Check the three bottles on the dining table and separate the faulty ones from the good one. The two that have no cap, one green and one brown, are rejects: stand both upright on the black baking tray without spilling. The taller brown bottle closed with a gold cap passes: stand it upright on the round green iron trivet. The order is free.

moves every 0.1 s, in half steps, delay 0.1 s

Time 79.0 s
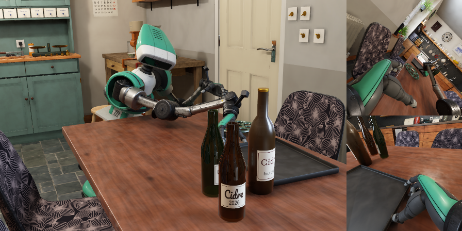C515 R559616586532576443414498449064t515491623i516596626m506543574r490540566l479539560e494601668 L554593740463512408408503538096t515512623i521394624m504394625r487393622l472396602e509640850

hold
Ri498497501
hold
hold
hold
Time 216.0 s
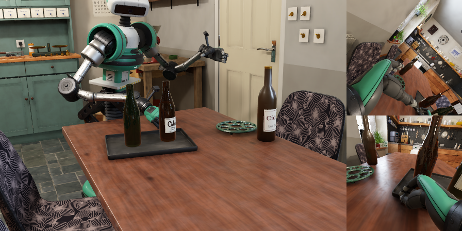C515 R499613642563578495529471409000t514542623i522552625m506554626r490543556l478542550e378576684 L554544740462512408408504538096t515512623i521394624m504394625r487393622l472396602e496579849

Rt499514495i499492497m500492496
Rt501500500i500501500m501500500
Rt500499500m501501500
Rt500499499i500503500m500501499
Rt500498499i500503500m500502499
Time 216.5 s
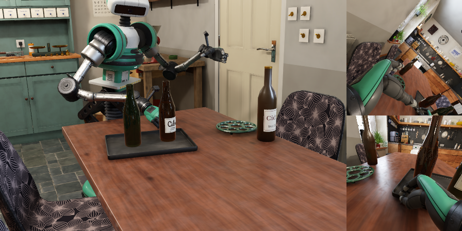C515 R499613642563578495529471409000t515540624i522552625m506556627r490543556l478542550e378576684 L554544740462512408408504538096t515512623i521394624m504394625r487393622l472396602e496579849

Rt500497499i500504500m500503499
Rt500490501i500511501m500509500r500499502l500499501
Rt500489502i501512501m500509500r500498506l501498505
Rr500498504l500498504
Ri501503500r500497504l501499506
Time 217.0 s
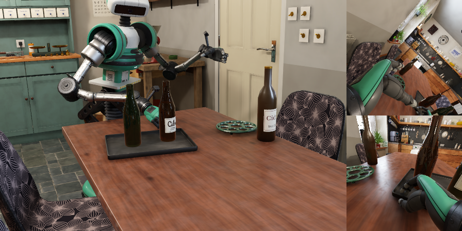C515 R499613642563578495529471409017t515532624i523563625m506564626r490542558l478541552e378576684 L554544740462512408408504538096t515512623i521394624m504394625r487393622l472396602e496579849

Rr500499505
Rl501499504
Rr500501503l500500502
Rr500500502
R497494501501500503500r500500501l500500501
